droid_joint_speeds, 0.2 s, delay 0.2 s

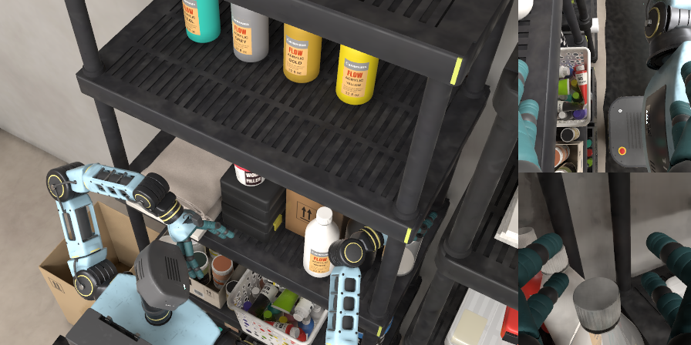R joints 13 121 25 102 -115 55 -29, 513 -461 1267, 91 -41 -3, -41 -91 -9, 63, tips 19 -40 131, 19 40 131, -19 40 131, -19 -40 131. L joints 146 37 -79 109 -28 64 -94, 218 -57 1141, 0 -71 -70, -100 3 -3, 112, tips 19 66 131, 19 -66 131, -19 -66 131, -19 66 131. Torso joints 480. Camera -454 -626 2593, 52 33 -79, 51 -86 -2

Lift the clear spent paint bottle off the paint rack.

[0.24, -0.24, -0.16, 0.30, -0.09, 0.05, -0.19, 0.43, 0.000, 0.000, 0.000, 0.000, 0.000, 0.000, 0.000, 0.000, 0.000, 0.000, 0.000, 0.000, 0.00, 0.01, 0.00, 0.00, 0.00, 0.00, 0.00, 0.00, 0.000, 0.000, 0.000, 0.000, 0.000, 0.000, 0.000, 0.000, 0.000, 0.000, 0.000, 0.000, 0.000]
